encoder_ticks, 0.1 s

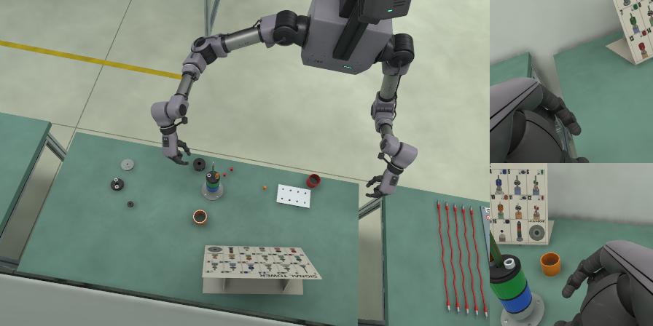R joints 4 62 86 90 -57 8, 488 -524 185, -1 54 -84, 99 -12 -9, 15, tips 15 26 125, 22 67 125, 5 43 74, -11 40 66, -27 37 59. L joints 1 16 122 24 -83 23, 470 278 160, -1 -31 -95, -99 -10 4, 14, tips 15 -26 125, 22 -67 126, 5 -43 74, -11 -40 66, -27 -37 59. Torso joints 481. Base. Camera 1042 -317 1452, -42 3 -91, -15 98 10
2088,2756,3025,3077,1396,2134,15,15,26,125,22,67,125,5,43,74,-11,40,66,-27,37,59,2058,2234,3434,2318,1103,2308,14,15,-26,125,22,-67,126,5,-43,74,-11,-40,66,-27,-37,59,481,0,0,2048

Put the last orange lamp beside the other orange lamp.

2002,2769,3098,3067,1466,2132,15,15,25,124,22,68,125,5,44,73,-11,40,65,-27,38,59,2060,2234,3433,2318,1102,2307,14,15,-26,125,23,-67,126,5,-43,74,-11,-40,66,-27,-37,59,481,0,0,2048
